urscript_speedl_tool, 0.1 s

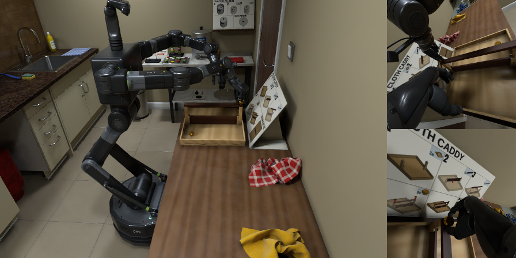R 237 669 1328, 0 100 0, 84 0 -55, 12, tips 9 28 125, 19 65 125, 7 45 69, -10 41 62, -22 40 56. L 119 643 1500, 0 100 0, -45 0 89, 69, tips 15 -5 125, 24 -89 125, 6 -89 125, -10 -41 66, -22 -39 60. Base. Camera 833, -2 54 84, 100 4 0

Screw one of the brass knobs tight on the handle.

speedl(in_tool([0.000, 0.000, 0.000, 0.00, 0.00, 0.00]), a=5) # right
rq_move(255) # right
set_thumb([0.000, 0.000, 0.000]) # right
set_index([0.000, 0.000, 0.000]) # right
set_middle([0.000, 0.000, 0.000]) # right
set_ring([0.000, 0.000, 0.000]) # right
set_little([0.000, 0.000, 0.000]) # right
speedl(in_tool([0.000, 0.000, 0.000, 0.00, 0.00, 0.00]), a=5) # left
rq_move(71) # left
set_thumb([0.000, 0.000, 0.000]) # left
set_index([0.000, 0.000, 0.000]) # left
set_middle([0.000, 0.000, 0.000]) # left
set_ring([0.000, 0.000, 0.000]) # left
set_little([0.000, 0.000, 0.000]) # left
set_base([0.000, 0.000, 0.00])
